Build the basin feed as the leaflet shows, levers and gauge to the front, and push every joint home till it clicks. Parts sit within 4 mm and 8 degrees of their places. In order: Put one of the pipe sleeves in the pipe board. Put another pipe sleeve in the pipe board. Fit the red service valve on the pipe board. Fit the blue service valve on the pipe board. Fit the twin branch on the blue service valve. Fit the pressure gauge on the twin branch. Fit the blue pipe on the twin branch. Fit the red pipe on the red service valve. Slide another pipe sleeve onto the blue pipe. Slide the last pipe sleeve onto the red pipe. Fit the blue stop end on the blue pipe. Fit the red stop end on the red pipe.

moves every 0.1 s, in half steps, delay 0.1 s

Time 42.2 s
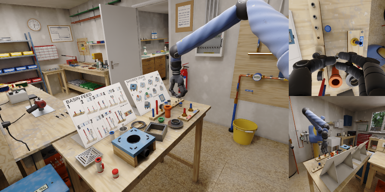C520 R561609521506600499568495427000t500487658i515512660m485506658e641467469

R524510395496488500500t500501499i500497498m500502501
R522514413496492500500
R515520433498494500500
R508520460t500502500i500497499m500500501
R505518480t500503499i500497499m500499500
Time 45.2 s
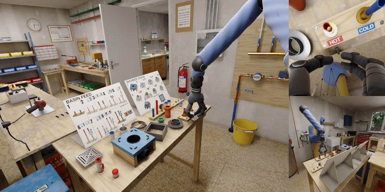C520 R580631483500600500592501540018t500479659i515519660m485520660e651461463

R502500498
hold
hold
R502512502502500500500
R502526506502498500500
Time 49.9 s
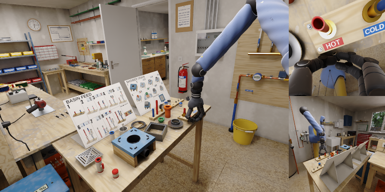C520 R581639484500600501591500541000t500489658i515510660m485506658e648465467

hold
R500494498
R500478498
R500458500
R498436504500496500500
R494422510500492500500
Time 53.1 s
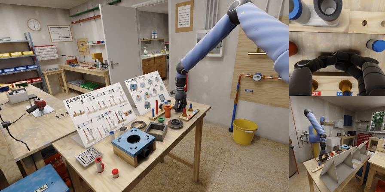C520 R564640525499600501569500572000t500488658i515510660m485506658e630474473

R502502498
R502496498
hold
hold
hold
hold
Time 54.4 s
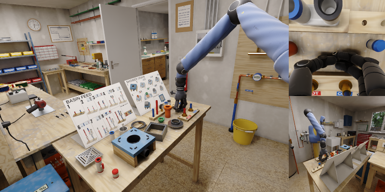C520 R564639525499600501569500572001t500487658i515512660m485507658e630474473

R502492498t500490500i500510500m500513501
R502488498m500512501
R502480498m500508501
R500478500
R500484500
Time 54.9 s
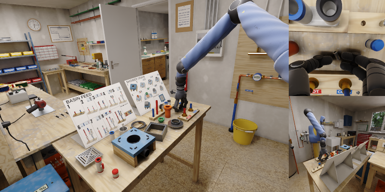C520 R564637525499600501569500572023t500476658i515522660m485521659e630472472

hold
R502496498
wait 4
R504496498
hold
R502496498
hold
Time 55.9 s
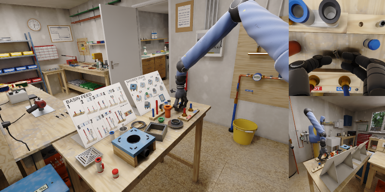C520 R564636526499600501569500572024t500476658i515522660m485522660e630472472

hold
R502486498500518500500
R500474498500540500500
R500468498500552500500
R500468498498556500500
R498470500498556500500
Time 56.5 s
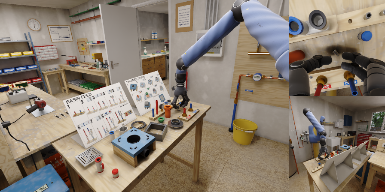C520 R564630525499600500590500544024t500476658i515522660m485522660e635472472

R498474502500556500500
R498476500500556500500
R500476500500556500500e519524513
R500476500500556500500
R500478500500556500500
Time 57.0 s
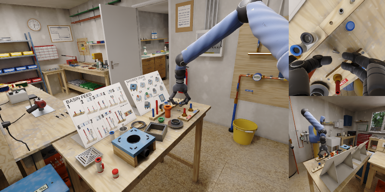C520 R563624526499600500600501492024t500476658i515522660m485522660e642474473

R500478500500556500500
R498480500500556500500
R498480500498554500500
R498480500498554500500
R498480500500556500500
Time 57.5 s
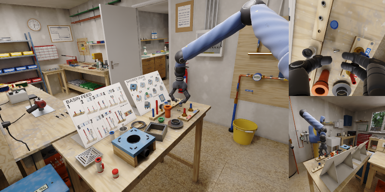C520 R563619527499600500583501444024t500476658i515522660m485522660e647477474

R498480500500556500500
R496480500500556498500
R494482502500554498500
R492490504500554500500
R492498504500556500500e499540520
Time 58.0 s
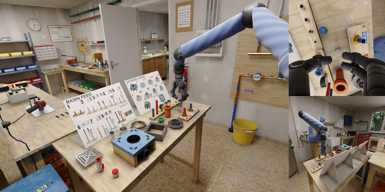C520 R561615528499600500543501410024t500476658i515522660m485522660e649481476

R494508502500556500500
R494514502500554500500
R498516502500554500500
R498516500500554500500
R500518500500554500500
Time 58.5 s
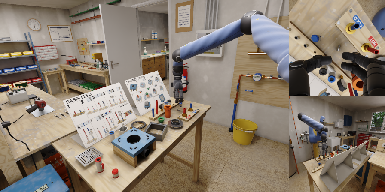C520 R560620529500600500493500400024t500476658i515522660m485522660e651490480

R500518498500554500500
R502520498500554500500
R502520500500554500500
R502522500500554500500
R502526498500552500500
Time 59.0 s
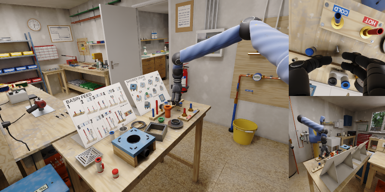C520 R560626529500600500445500417024t500476658i515522660m485522660e652497482

R500528498500534500500
R500526498500514500500
R500514498
hold
hold
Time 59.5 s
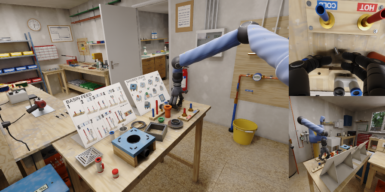C520 R559632529500600500432500426024t500476658i515522660m485522660e651500484

R500512496502502500500
R496528496
R496530498
R498522500
R500510498
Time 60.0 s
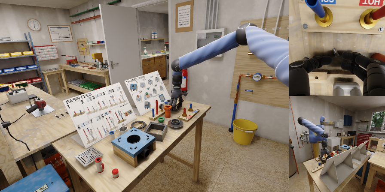C520 R559638529500600500432500427024t500476658i515522660m485522660e649503485

R502500496500500500500
hold
hold
R502496500
R504496502
hold
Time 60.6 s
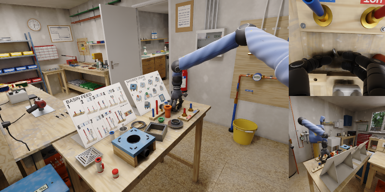C520 R559638529500600500432500427024t500476658i515522660m485522660e649503485

hold
hold
R502500498
R502502498
R500502498
R500502498
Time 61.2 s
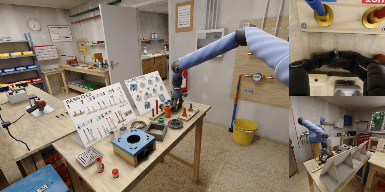C520 R559639529500600500432500427024t500476658i515522660m485522660e648503485

hold
hold
hold
Rt500506501i500495500m500496501
hold
Rt500506500i500495500m500495500
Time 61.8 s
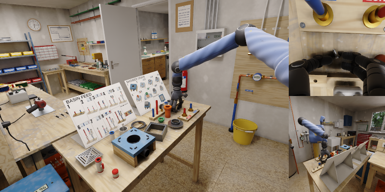C520 R559639529500600500432500427017t500480659i515519660m485520660e648504485

Rt500504500i500495500m500495500
Ri500495500m500495500
Rt500503500i500495500m500495500
Rt500503500i500495500m500495500
Rt500499500i500499500m500495500
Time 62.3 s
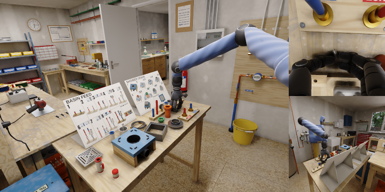C520 R559639529500600500432500427007t500484659i515514661m485513660e648504485

Rm500495500
R502500498m500495500
Rt500503498i500497499m500500499
Rt500505498i500497499m500500499
hold
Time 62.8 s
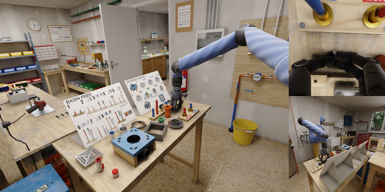C520 R559640529500600500432500427004t500484658i515513660m485509660e648504485

Ri500496499
hold
R500500498
hold
hold
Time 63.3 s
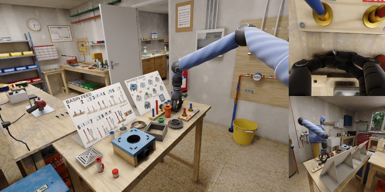C520 R559640529500600500432500427003t500485658i515513660m485509659e648504485

R502498498t500503499i500496498m500499499
R502496498t500505497i500494497m500497498
Rt500507497i500493497m500496498
R500496498500498500500i500492497
hold
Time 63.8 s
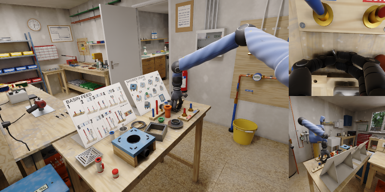C520 R559639529500600500432500427000t500487658i515513661m485506658e648504485

Ri500491496m500498499
Rt500506497
Ri500490495
R502494498
R502480498502502502500
R504460496504502506500
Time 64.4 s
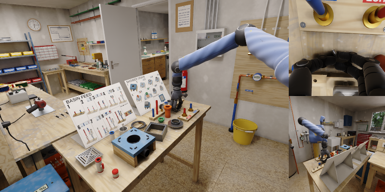C520 R559638529500600500432500427000t500487658i515513661m485504657e649503485

R506440490511504520500
R507432486518506537500
R513434483522508545500
R513446481522508547500
R511456478522508547500
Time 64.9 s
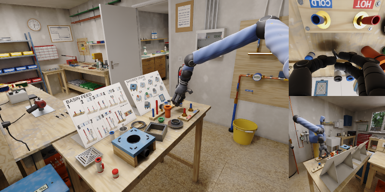C520 R560623526471594517429491430000t500487658i515513661m485504657e678496475

R507462476520508547500e636542456
R509464472520506547500
R511468470520506549500
R511470466518506549500
R512472460518506549500
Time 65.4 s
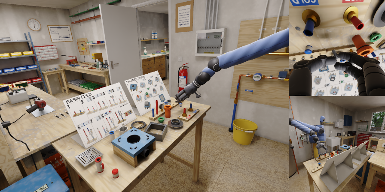C520 R562613520438570536432474432000t500487658i515513661m485504657e713509462

R510478458518504549500e592586450
R510484456518504549500e568568459
R510488452520504549500e549566470
R508490448520502549500e537580482
R512498446518502545500e524590491
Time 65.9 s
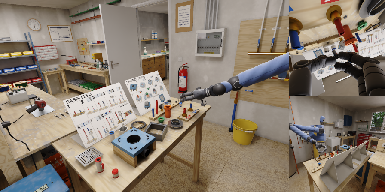C520 R564608509417531547444458429000t500487658i515513661m485504657e730526451

R516508447514500541500e512588499
R512516460511500528500e498566510
R505520478e487540513
R498514490504500504500e489518514
hold
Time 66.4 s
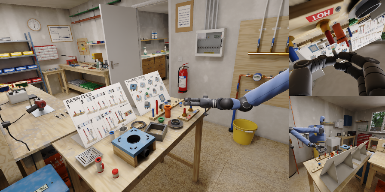C520 R567611501414511549452453426000t500487658i515513661m485504657e731538452

R500498498500500502500t500505498
hold
R498498498
R496500496494500500500e486484511
R494504494488500501500e479470519
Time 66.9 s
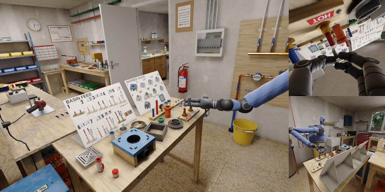C520 R567612501413511549453452427000t500487659i515512661m485504657e730538453

R494506494490500502500e475468523
R496504496494500500500e473476521
R498504496e483488513
Re492498508
hold
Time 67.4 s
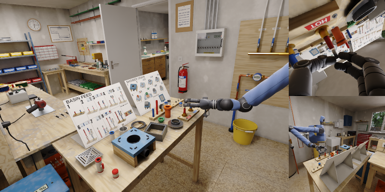C520 R567613500413513548453447429000t500487659i515512661m485504657e726532456

hold
hold
R498498498
R496498498
R494500498
hold
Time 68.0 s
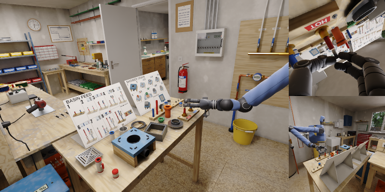C520 R566613500413513548453447429000t500487659i515512661m485504657e725532456

hold
hold
R500498498e490494508
R500500498e481486513
Re483490513
hold
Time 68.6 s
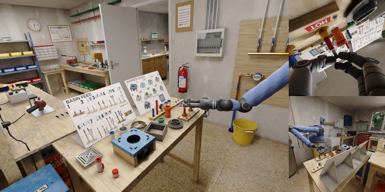C520 R566614500413513548453447429000t500487659i515512661m485504657e723530458

R500498498
Ri500490494
hold
R498498498e488492509
R500500498e477484515
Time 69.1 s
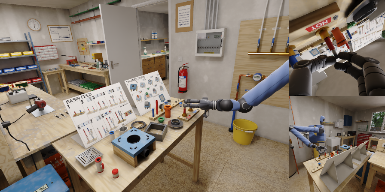C520 R566614500413513548453447429000t500487659i515512660m485504657e723529459

R500502498e473482519
R498502498e473484519
R498502498e473486519
R500504498e471488519
R498502498e471488521
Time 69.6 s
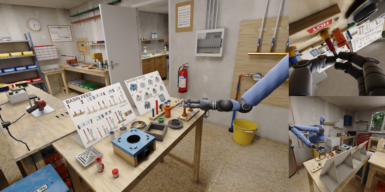C520 R567615500413513548453447429000t500487659i515512660m485504657e716524463

R498504496e473492519
R500506498e481500513
R498508498
R498506498
R498506498
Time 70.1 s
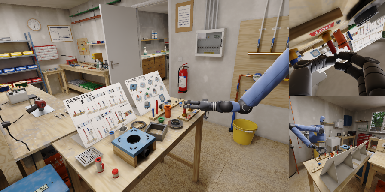C520 R567617500413513548453447429000t500487659i515512660m485504657e713523465

hold
hold
hold
Rt500503499i500495497
Rt500501500i500499500
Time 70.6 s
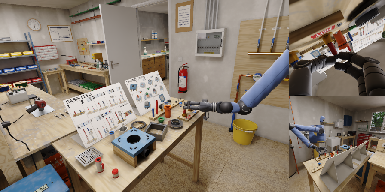C520 R567618500413513548453447429000t500487659i515512660m485504657e713524465

Rt500498500i500501500m500502500
Rt500497500i500503500m500503500
Rt500496499i500504499m500505500
Rt500492500i500508499m500512501
Rt500492499i500508499m500514502
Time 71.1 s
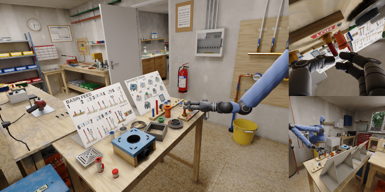C520 R567618500413513548453447429008t500482659i515517660m485509657e713524465

Rt500494500i500506500m500513503
hold
hold
hold
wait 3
R500490500500500498500
